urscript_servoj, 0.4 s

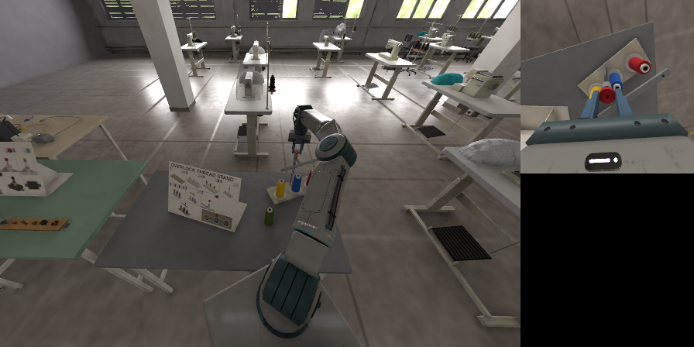R joints 59 66 55 52 131 -80 21, 595 -423 285, 0 -1 -100, -62 -78 0, 29. Torso joints 612. Base. Head -27 44. Camera -4 113 867, 64 -33 -70, -46 -89 0
servoj([1.0255, 1.1440, 0.9596, 0.9127, 2.2783, -1.4049, 0.3629])
rq_move(188)
set_torso([0.612])
set_base([0.000, 0.000, 0.0000])
set_head([-0.4732, 0.7700])

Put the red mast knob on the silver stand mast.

servoj([1.0349, 1.1440, 0.9604, 0.9252, 2.2796, -1.3991, 0.3622])
rq_move(255)
set_base([0.000, 0.000, 0.0004])
set_head([-0.4718, 0.7703])
